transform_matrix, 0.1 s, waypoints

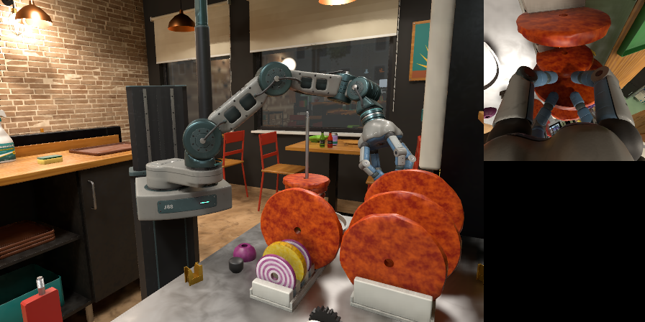R 498 510 179, 55 -7 -83, 81 -18 55, 40, tips 0 -30 157, 30 0 158, 0 30 157, -30 0 157. Base. Camera 1122 -96 382, -93 31 -19, 32 95 -3
matrix: 0.190 0.813 0.550 0.498 0.981 -0.185 -0.066 0.510 0.048 0.552 -0.832 0.179; gripper: 0.040; thumb: 0.000 -0.030 0.157; index: 0.030 0.000 0.158; middle: 0.000 0.030 0.157; ring: -0.030 0.000 0.157
base: 0.000 0.000 0.000

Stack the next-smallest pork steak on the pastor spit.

matrix: 0.187 0.814 0.550 0.504 0.981 -0.184 -0.061 0.514 0.052 0.551 -0.833 0.166
base: 0.000 0.000 0.001
